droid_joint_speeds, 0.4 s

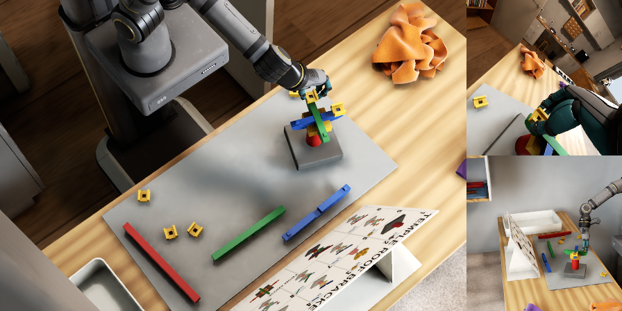R joints -17 16 -3 101 43 48 -81, 470 205 1014, 0 0 -100, 35 94 0, 22, tips 14 22 106, 18 57 107, 3 57 107. Torso joints 553. Camera 1000 -398 2268, -37 26 -89, 62 78 -3

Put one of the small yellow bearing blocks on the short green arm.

[0.00, 0.01, 0.00, 0.01, 0.01, -0.01, -0.02, 0.90, 0.000, 0.000, 0.000, 0.000, 0.000, 0.000, 0.000, 0.000, 0.000, 0.000]
